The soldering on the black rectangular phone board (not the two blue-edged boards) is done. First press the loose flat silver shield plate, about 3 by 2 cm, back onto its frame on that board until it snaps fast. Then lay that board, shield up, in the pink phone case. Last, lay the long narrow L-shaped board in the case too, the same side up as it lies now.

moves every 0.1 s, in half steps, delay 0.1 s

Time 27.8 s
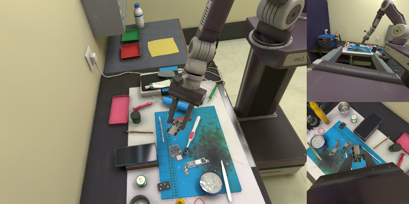C548 R500655359466588466417489554041e552541400 L669617343400507497498511599110e720560377

R430498534502536501500
R430498534501536503500
R430496534499538502500
R430496534497538501500
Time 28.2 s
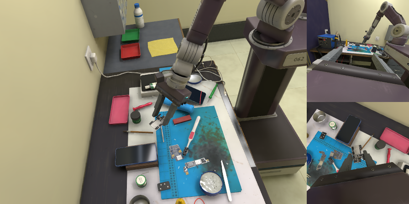C548 R486656367458588477434488574041e548545401 L669617343400507497498511599110e720560377

R429496536497536501500
R427496535497536501500
R427498535496536500500
R427502535493536501500
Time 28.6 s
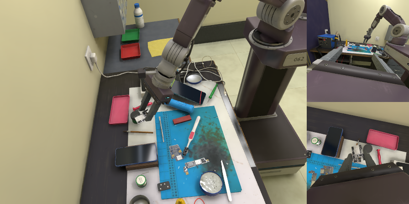C548 R472656374453587487456490589041e543549401 L669617343400507497498511599110e720560377

R428506538492536503500
R428518538492536503500
R429532536492534503500
R438542532491530500500
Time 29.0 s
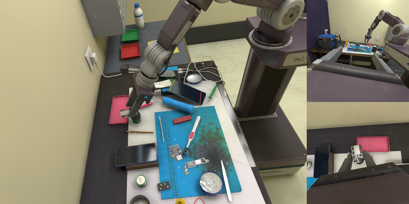C548 R457658381451587495480495598041e536558403 L669617343400507497498511599110e720560377

R449546526493524501500
R464538518
R479526512499504502500
R492512507
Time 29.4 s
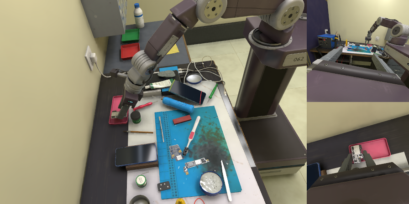C548 R446667386451587499497500600041e529572404 L669617343400507497498511599110e720560377

R499504502
hold
hold
hold
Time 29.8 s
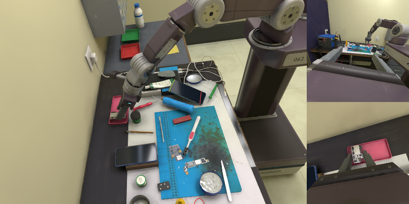C548 R445669387450587499498500600041e529574404 L669617343400507497498511599110e720560377

hold
hold
R502496501
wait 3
R501500503499500502500
R501504503
R501508503
